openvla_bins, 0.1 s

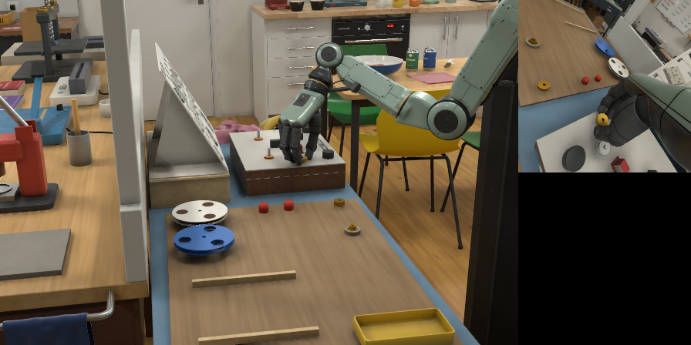R 111 -43 1770, 2 94 35, -72 25 -64, 24, tips 20 35 149, 31 79 150, 8 77 150, -13 49 75. Base. Camera 656, -2 -94 -34

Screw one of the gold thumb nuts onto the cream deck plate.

128 128 128 128 128 128 36 128 128 128 128 127 128 128 128 128 128 128 128 128 128 128
